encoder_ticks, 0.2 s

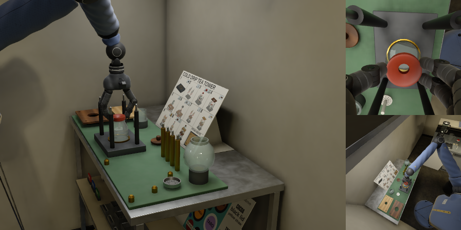R joints 122 25 -118 119 -65 18 -9, 650 -62 149, 0 0 -100, -99 -16 0, 50, tips 0 -37 176, 15 35 178, -15 37 178. Torso joints 601. Base. Camera 482 -1605 643, 24 92 -31, 97 -25 1
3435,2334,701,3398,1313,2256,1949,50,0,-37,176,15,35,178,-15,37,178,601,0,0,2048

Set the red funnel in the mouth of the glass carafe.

3433,2333,701,3398,1314,2254,1950,36,0,-27,174,15,29,176,-15,29,176,601,0,0,2048
